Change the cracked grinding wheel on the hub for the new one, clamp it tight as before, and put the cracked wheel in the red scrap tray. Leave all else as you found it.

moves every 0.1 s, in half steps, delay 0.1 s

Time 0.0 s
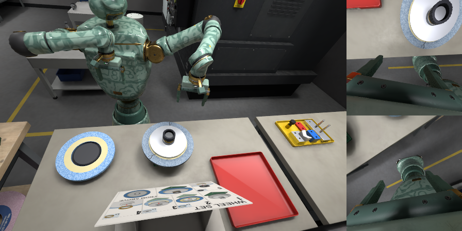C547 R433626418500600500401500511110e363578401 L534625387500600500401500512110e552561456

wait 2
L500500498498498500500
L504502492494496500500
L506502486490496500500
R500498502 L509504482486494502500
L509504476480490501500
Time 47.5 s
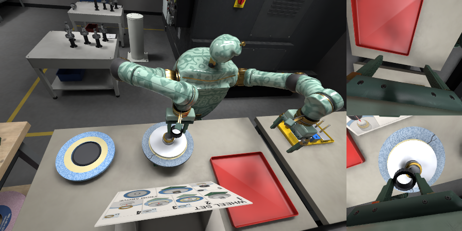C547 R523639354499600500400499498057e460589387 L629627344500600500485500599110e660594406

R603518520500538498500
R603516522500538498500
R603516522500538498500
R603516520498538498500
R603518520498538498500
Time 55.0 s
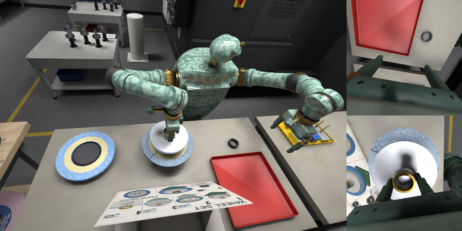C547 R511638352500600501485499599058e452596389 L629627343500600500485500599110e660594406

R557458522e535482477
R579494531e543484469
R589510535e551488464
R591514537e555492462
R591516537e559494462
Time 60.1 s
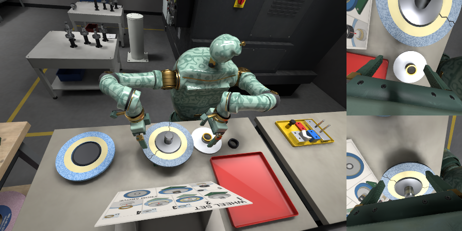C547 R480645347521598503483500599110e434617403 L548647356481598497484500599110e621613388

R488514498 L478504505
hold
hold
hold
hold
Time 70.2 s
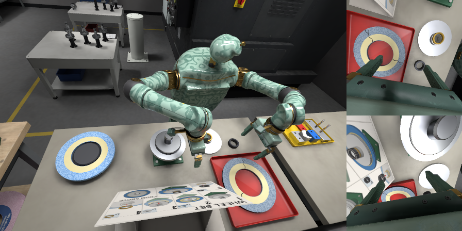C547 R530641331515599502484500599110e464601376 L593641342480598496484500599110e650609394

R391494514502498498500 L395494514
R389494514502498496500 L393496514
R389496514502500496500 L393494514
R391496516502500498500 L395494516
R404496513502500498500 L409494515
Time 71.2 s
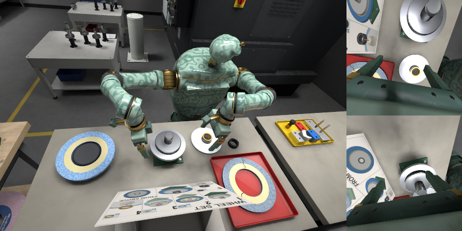C547 R487639336521598503483500599110e442608394 L551639347480598497484500599110e619607389

R498500502
B499497500
L500498502500498500500 B498492500
B498487500
B497481500
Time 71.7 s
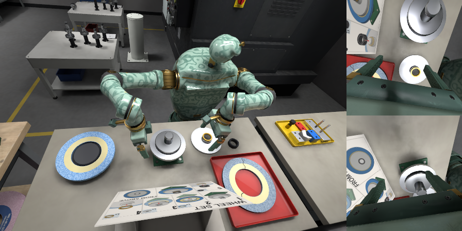C547 R485639336520598504483500599110e439608394 L549639347479598497483500599110e616607389

B495475500
B494470500
B493466500
B492462500
B492458500
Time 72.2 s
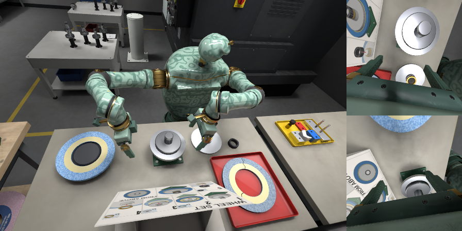C547 R469639335520598504483500599110e422608393 L533639347479598497483500599110e598607388

B491454499
B490451499
B490450500
B490449500
B490448500
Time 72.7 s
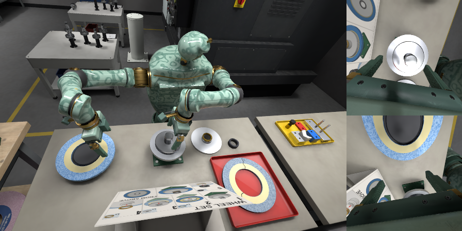C547 R442639335520598504483500599110e394608393 L506639346480598497484500599110e571607388

B490448500
B490449499
B490451499
B491453500
B491455500
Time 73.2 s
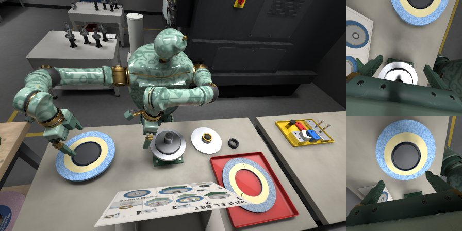C547 R413639334521598504483500599110e366608392 L477639345480598497484500599110e543607387

B491458500
B492462500
B494466499
B495471499
L502500500 B495476500
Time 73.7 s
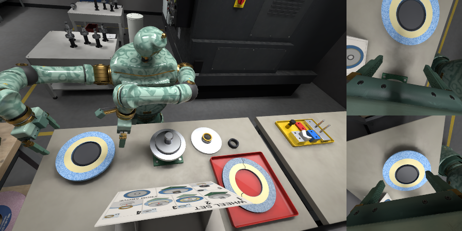C547 R392639334521598503484500599110e346608392 L456639345480598497484500599110e523607386

B496481500
B497487500
B499493500
hold
hold
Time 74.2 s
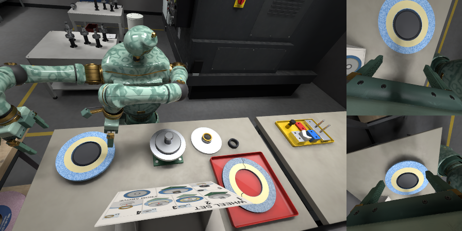C547 R384639333521598504484500599110e340608391 L448639344480598497484500599110e516607386

hold
hold
hold
hold
R500526500 L500528500
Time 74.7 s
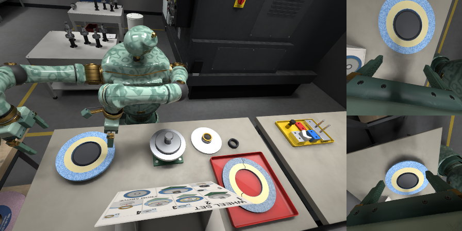C547 R384639333520598504484500599110e340608391 L448639344480598497484500599110e517607386

R500556500 L500558498
R500578498 L500582494
R500588496 L502592492
R500580498 L502586496500498500500
R500562500 L500566498
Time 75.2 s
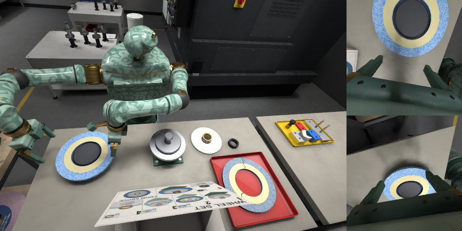C547 R384660332520598504484500599110e337617392 L448660343479598497484499599110e520621383

R500532502 L500536500
R500508502 L500510500498500500500
hold
hold
hold
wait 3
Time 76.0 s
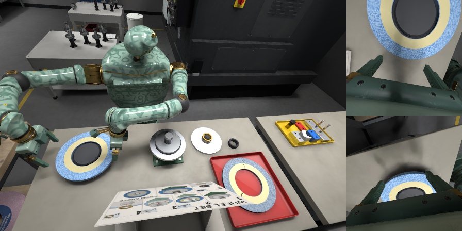C547 R384664332521598504484500599110e337618392 L448665342479598496483500599110e520624383

hold
R502514500 L498510506
R502528498500498500500 L498524510
R502540500 L498536506
R504546502 L498544502
R502542502 L498540502
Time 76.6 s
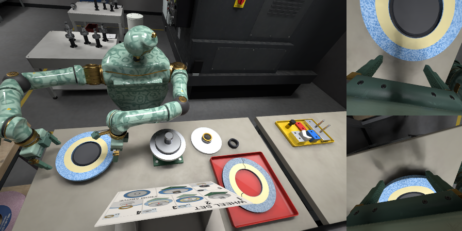C547 R385672332520598504483500598110e337621392 L448672343479598496483500599110e521629383

R500530502 L498530502
R508516502 L492516500
R516506505 L486506500
R516500505 L484502499
R514500502 L486500500
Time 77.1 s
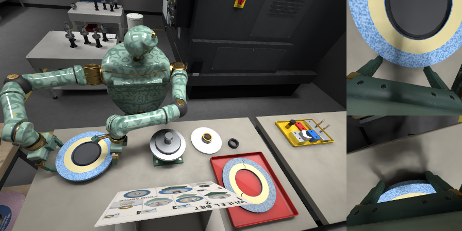C547 R387677332520598504483500599110e337622391 L445677343479598496483500599110e519631383

R512500502 L490498500
R512498502 L488498500500500500500
hold
hold
R514484502 L488484500
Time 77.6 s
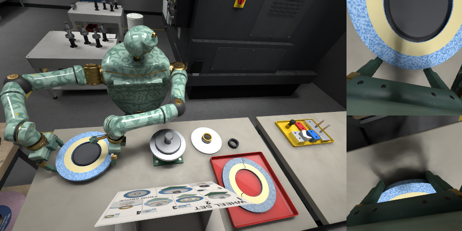C547 R387677332519598504483500598110e337622391 L445677343481598497484500599110e517631383

R514468502 L486468500
R514446504e502476498 L486446502
R518432507 L488430506
R530420507 L500418506
R544414508 L514412506
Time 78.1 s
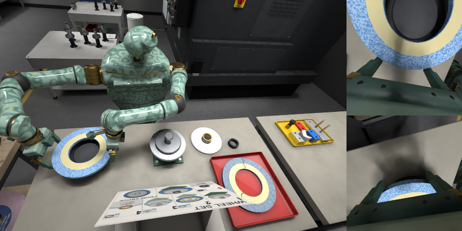C547 R388664332519598504482500598110e338617390 L446664343482598497483500599110e517622383

R564416510 L534416509
R578422515 L548424512
R588430515 L558430514
R592436515 L562436514
R597446517 L567448516500502506500
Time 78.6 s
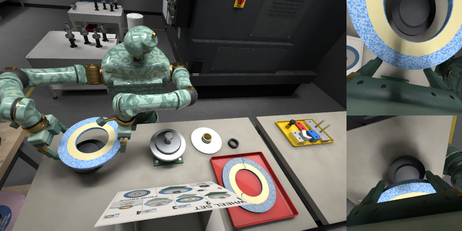C547 R405646335518598504482499598110e347607383 L463645345482598497483500599110e531611386

R603458520 L573460517
R609474518498502494500 L577474519
R611484518 L579484519
R611490518e559482464 L579492519e573516527
R611492518 L579494519
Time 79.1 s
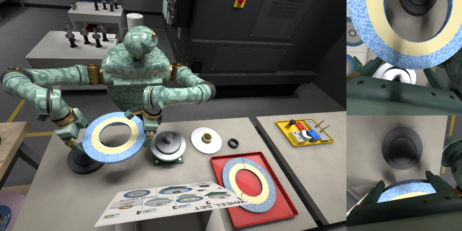C547 R430641338518598504482499598110e361601374 L488641348482598497483500599110e553610393

R611494520 L579494521
R611494520 L579494521
R611494518 L579494519
R611494518 L579494519
R611494518 L577496519
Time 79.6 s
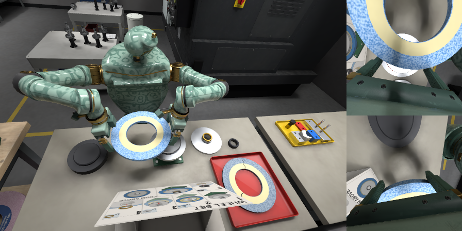C547 R456641342518598504482499598110e380599366 L514641352482598497483500599110e571611405

R611494518 L577496519500502506500
R609500518 L575502519
R603512518 L569512518
R580538515 L545538516
R552558510 L518560511500502504500
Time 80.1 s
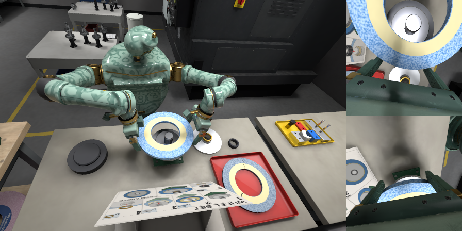C547 R479646346517598504482499598110e400600362 L538646356481598496483500599110e583615418

R530558505 L496560506
R518544505 L486544506
R514522506 L482522505
L480504505500502504500
hold
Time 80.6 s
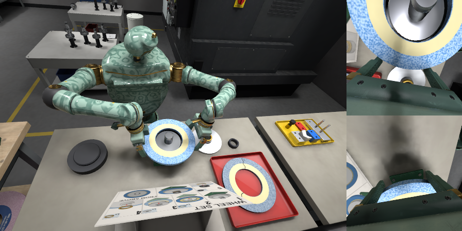C547 R481657346518598504482499598110e401606360 L540657356482598496483500598110e585621420

L482492503
L482494503
R514500504 L480502505
R512510506 L478510505
R512516506 L480516505
R514516504 L480518505
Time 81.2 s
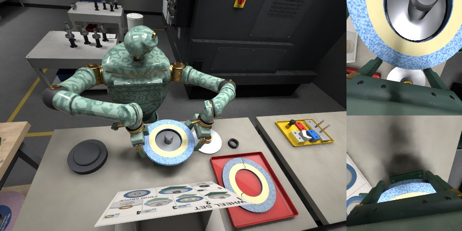C547 R481660347518598504482499598110e400608359 L539660357482598496483501598110e586623420

R514514504 L482516503
R514514504 L482514503
R514508504 L482508503
L482504503
hold
